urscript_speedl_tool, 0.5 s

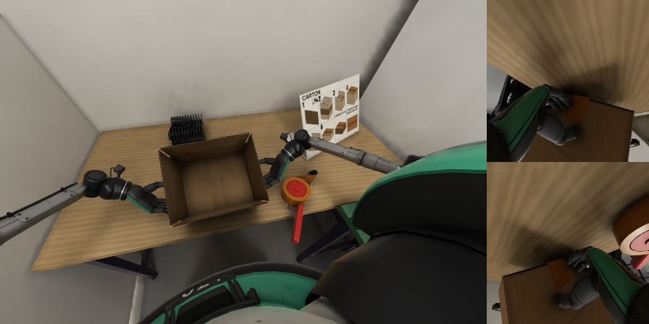R 46 511 373, -96 1 -29, 11 94 -32, 68, tips 15 8 124, 21 88 125, 4 94 125, -12 88 122, -28 87 109. L -228 509 294, 95 0 30, -10 -94 32, 45, tips 16 -20 123, 21 -78 125, 4 -83 124, -13 -88 122, -28 -90 109. Base. Camera 1409, 1 76 64, 100 -1 0

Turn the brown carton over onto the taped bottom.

speedl(in_tool([0.022, 0.052, 0.003, 0.00, -0.01, 0.72]), a=5) # right
rq_move(111) # right
set_thumb([0.000, 0.022, 0.000]) # right
set_index([0.000, -0.011, 0.000]) # right
set_middle([0.000, 0.002, -0.001]) # right
set_ring([0.000, 0.000, 0.000]) # right
set_little([0.000, 0.006, 0.000]) # right
speedl(in_tool([0.020, -0.051, 0.001, 0.00, 0.00, -0.72]), a=5) # left
rq_move(94) # left
set_thumb([-0.001, 0.021, 0.002]) # left
set_index([0.000, -0.010, 0.000]) # left
set_middle([0.000, -0.003, 0.001]) # left
set_ring([0.000, 0.000, 0.000]) # left
set_little([0.000, 0.000, 0.000]) # left
set_base([0.000, 0.000, 0.000])
